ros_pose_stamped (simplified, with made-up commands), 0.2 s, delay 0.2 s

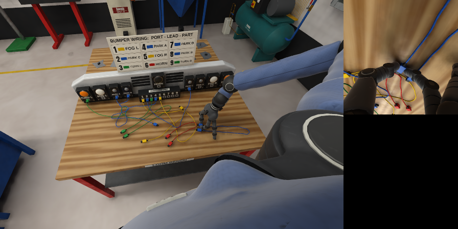R 514 -523 881, 13 21 -97, -98 15 -10, 64, tips 0 -14 175, 15 126 155, -15 18 178. Base. Head -30 53. Camera 119 -48 1751, 52 -30 -80, -51 -86 0
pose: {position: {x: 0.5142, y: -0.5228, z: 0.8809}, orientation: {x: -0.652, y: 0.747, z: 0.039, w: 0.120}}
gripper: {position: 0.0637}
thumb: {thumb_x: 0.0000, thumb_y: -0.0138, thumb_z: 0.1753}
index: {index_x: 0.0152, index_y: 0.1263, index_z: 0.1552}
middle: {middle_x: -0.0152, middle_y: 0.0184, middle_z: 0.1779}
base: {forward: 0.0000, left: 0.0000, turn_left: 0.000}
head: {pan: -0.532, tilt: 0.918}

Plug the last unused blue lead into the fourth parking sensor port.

pose: {position: {x: 0.4981, y: -0.5485, z: 0.8964}, orientation: {x: -0.652, y: 0.747, z: 0.038, w: 0.120}}
gripper: {position: 0.0491}
thumb: {thumb_x: 0.0000, thumb_y: -0.0072, thumb_z: 0.1730}
middle: {middle_x: -0.0152, middle_y: 0.0073, middle_z: 0.1736}
